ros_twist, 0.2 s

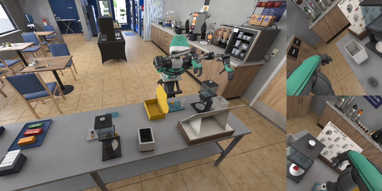R 485 7 411, 1 3 -100, 100 8 1, 42, tips 15 18 125, 24 75 126, 7 75 125, -10 40 66, -22 39 59. L 428 423 295, 0 0 -100, -100 0 0, 96, tips 15 22 118, 21 -114 119, 4 -115 120, -13 -116 116, -28 -113 96. Base. Camera 1391 -719 963, -77 17 -61, 22 98 -1

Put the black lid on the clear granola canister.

finished: true
